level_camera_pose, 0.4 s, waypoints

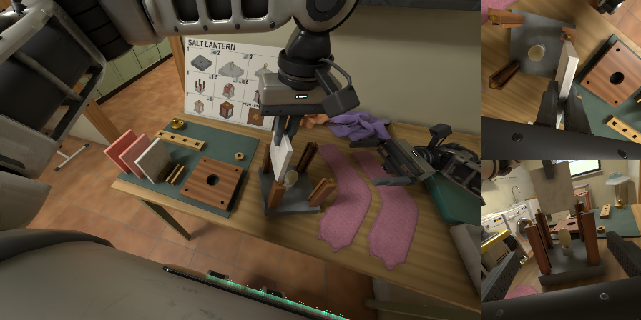R 326 328 253, -100 1 -4, -4 0 100, 110. L 87 231 236, 1 100 0, -100 1 -5, 10. Base. Head 14 52. Camera 470, 0 79 62, 100 0 0
R581582313400501496496500600110 L522558309501600500400501495010 B500500500 E500500

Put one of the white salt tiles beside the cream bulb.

L522571309501600500400501495000
